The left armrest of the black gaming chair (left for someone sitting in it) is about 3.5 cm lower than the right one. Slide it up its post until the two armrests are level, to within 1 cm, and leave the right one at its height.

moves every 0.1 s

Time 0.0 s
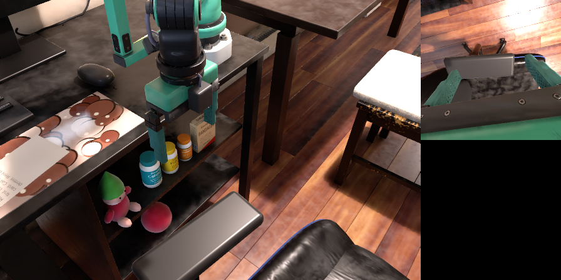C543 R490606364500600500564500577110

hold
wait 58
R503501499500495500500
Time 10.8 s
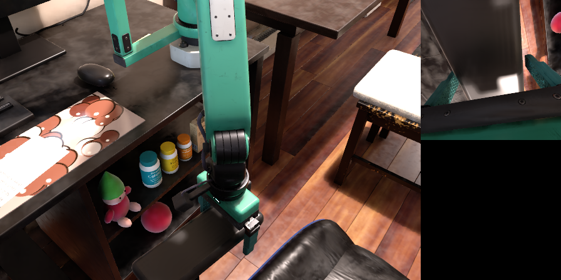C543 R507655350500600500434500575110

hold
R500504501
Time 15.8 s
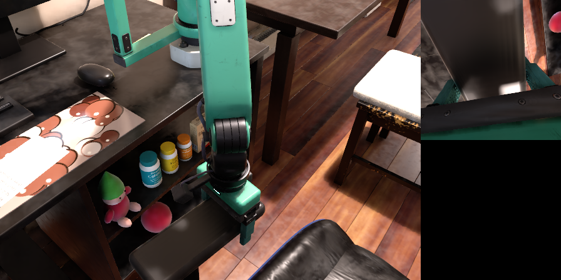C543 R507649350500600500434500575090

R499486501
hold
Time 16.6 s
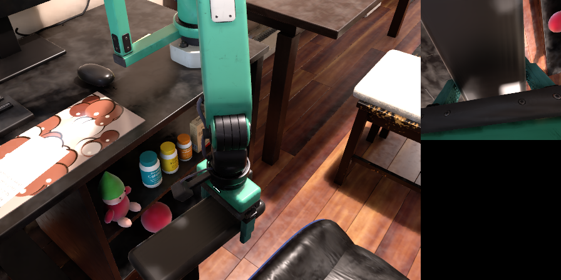C543 R507647350500600500434500575090

hold
hold
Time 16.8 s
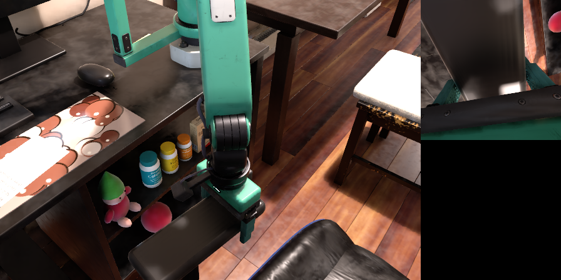C543 R507647350500600500434500575090

hold
hold
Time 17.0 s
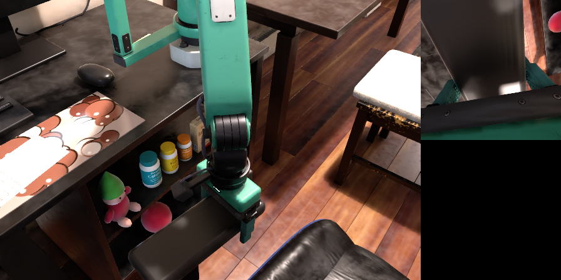C543 R507647350500600500434500575090

hold
hold
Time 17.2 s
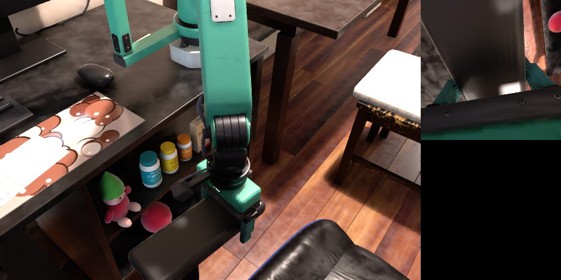C543 R507647350500600500434500575090

hold
hold
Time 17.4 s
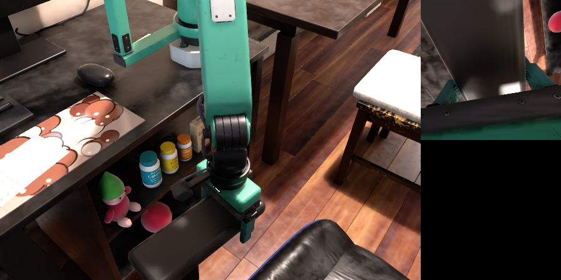C543 R507647350500600500434500575090

hold
hold
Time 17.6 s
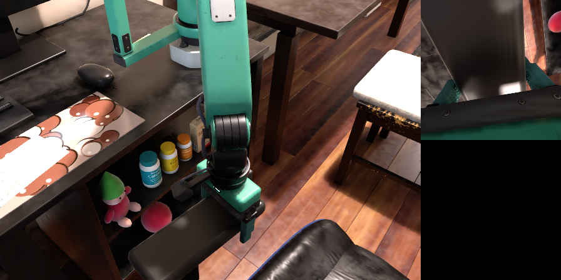C543 R507647350500600500434500575090

hold
hold
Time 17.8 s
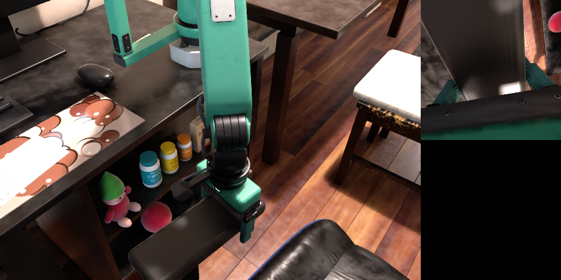C543 R507647350500600500434500575090

R500493501500500500520
hold
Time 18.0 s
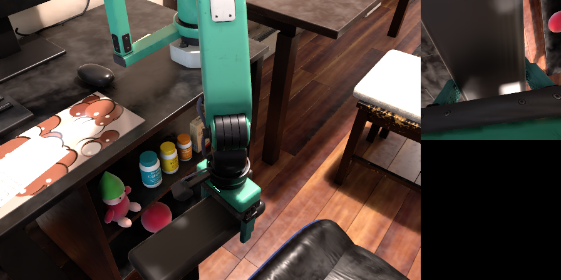C543 R507647351500600500434500575090

hold
hold
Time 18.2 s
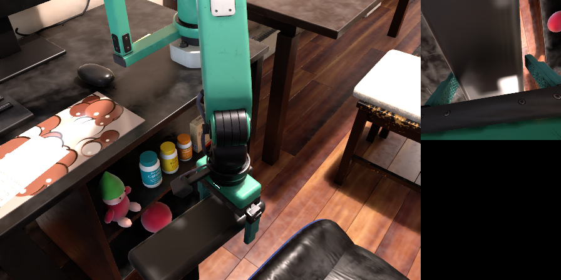C543 R507645351500600500434500575110

R500496500
R501484499
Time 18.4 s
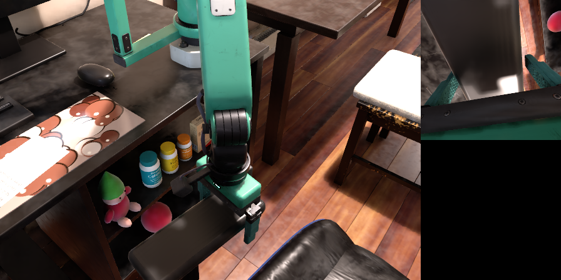C543 R507645351500600500434500575110

R502469499
R503452501
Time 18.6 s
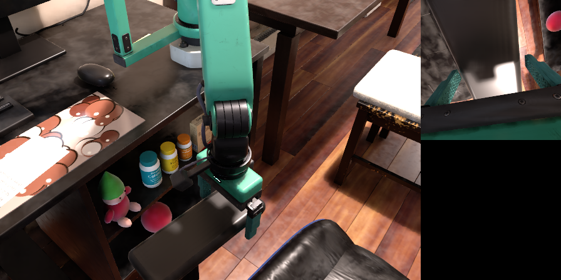C543 R507639351500600500434500575110

R505442505
R509438509
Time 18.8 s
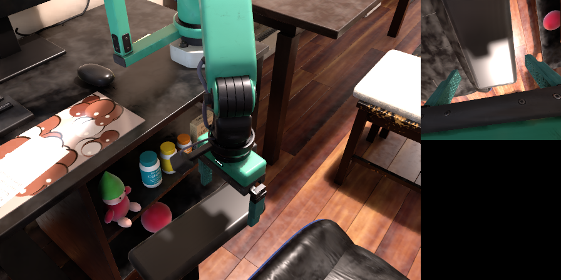C543 R508629351500600500434501575110

R512441512
R515451514501500500500
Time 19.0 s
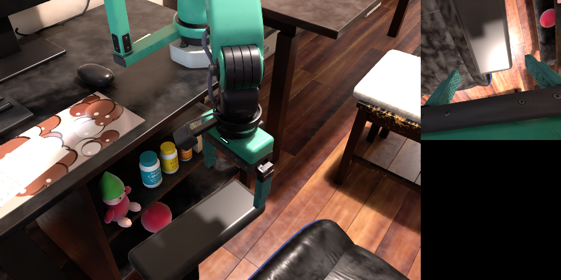C543 R510620353500600499434501575110

R514464513
R510479509
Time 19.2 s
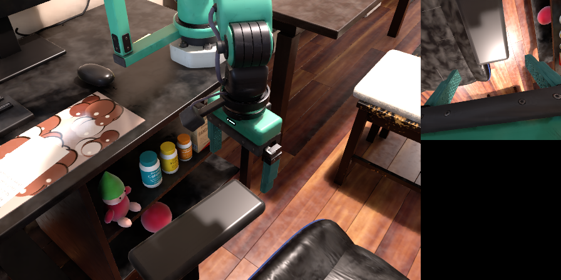C543 R513614356500600500434500575110

hold
hold
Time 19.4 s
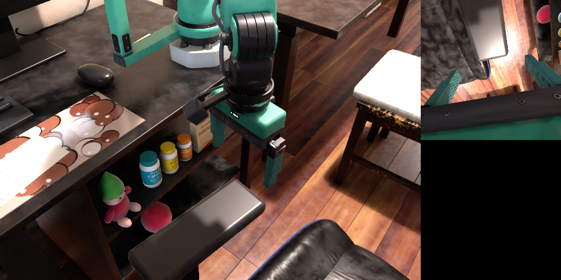C543 R513612356500600500434500575110

hold
hold
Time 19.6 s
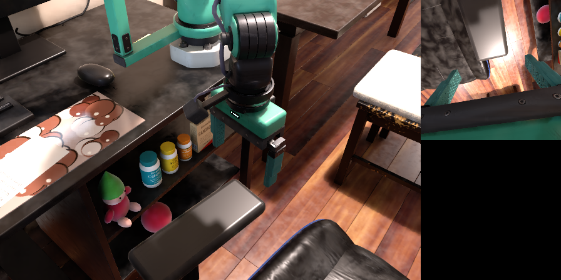C543 R513612356500600500434500575110

hold
hold
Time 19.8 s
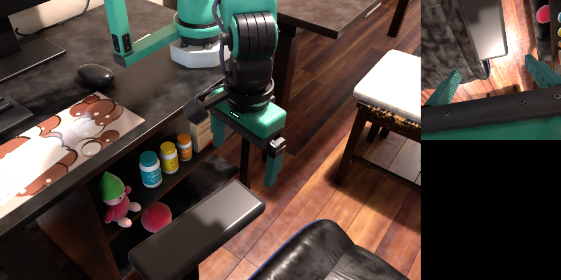C543 R513612356500600500434500575110

hold
hold
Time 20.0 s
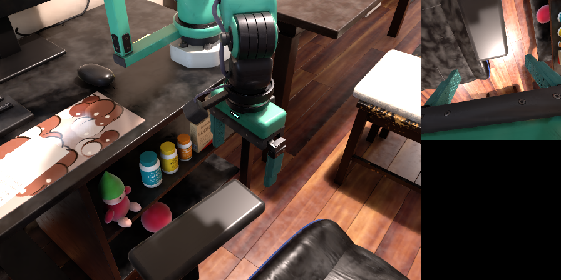C543 R513612356500600500434500575110

hold
hold
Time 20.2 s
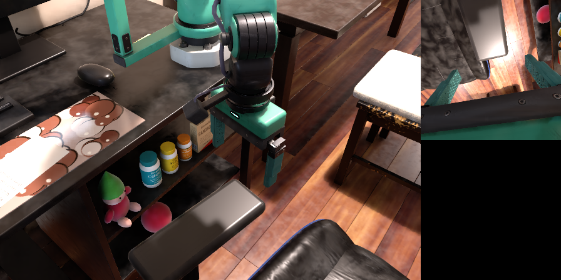C543 R513612356500600500434500575110

hold
hold
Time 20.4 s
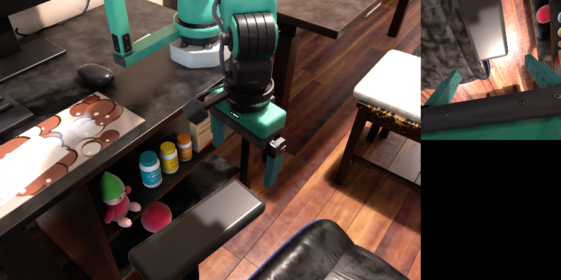C543 R513612356500600500434500575110

hold
hold
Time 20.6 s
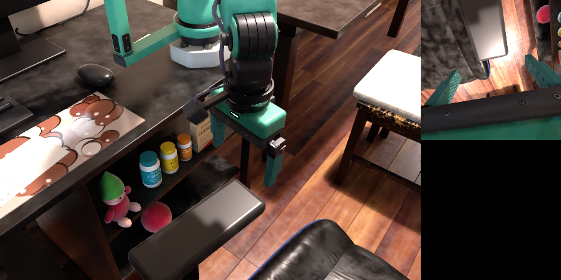C543 R513612356500600500434500575110

hold
hold
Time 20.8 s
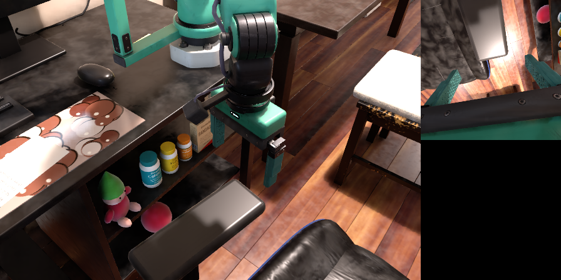C543 R513612356500600500434500575110

hold
hold
